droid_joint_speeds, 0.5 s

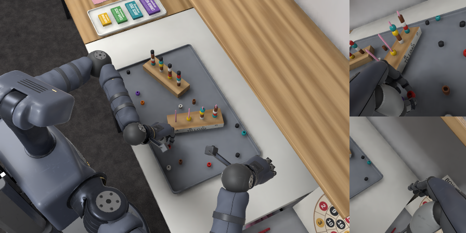R joints 70 92 -47 122 84 -78 31, 440 -401 252, 0 0 -100, 100 0 0, 96, tips 15 -12 123, 21 106 124, 4 106 125, -13 107 122, -28 104 102. L joints 74 8 -97 116 35 -99 121, 414 -81 38, 4 -19 -98, -98 -19 0, 4, tips 15 -32 124, 16 -59 125, 6 -44 72, -10 -40 63, -21 -39 57. Torso joints 630. Camera -8 -575 1301, 35 38 -85, 73 -68 -1

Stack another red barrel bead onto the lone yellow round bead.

[0.00, 0.00, 0.00, 0.00, 0.00, 0.01, 0.00, 0.00, 0.000, 0.000, 0.000, 0.000, 0.000, 0.000, 0.000, 0.000, 0.000, 0.000, 0.000, 0.000, 0.000, 0.000, 0.000, 0.28, 0.18, 0.29, -0.15, 0.30, 0.12, -0.39, 1.00, 0.000, 0.002, 0.001, -0.001, -0.002, 0.001, 0.000, 0.000, -0.005, 0.000, -0.002, -0.006, -0.001, -0.002, -0.003, 0.002]
